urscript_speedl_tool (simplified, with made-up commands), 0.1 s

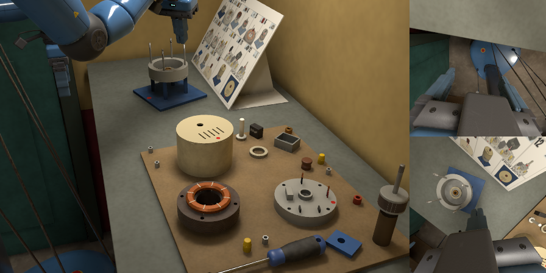R -64 344 1104, 8 97 24, 92 2 -38, 1. L -393 462 1061, 0 100 0, 27 0 -96, 94. Base. Camera 1406, 0 51 86, 100 1 0

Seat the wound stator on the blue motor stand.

right: speedl(in_tool([-0.175, 0.218, -0.017, -0.15, -0.08, 0.73]), a=5)
right: rq_move(255)
left: speedl(in_tool([0.000, 0.000, 0.000, 0.00, 0.00, 0.00]), a=5)
left: rq_move(0)
set_base([0.000, 0.000, 0.00])
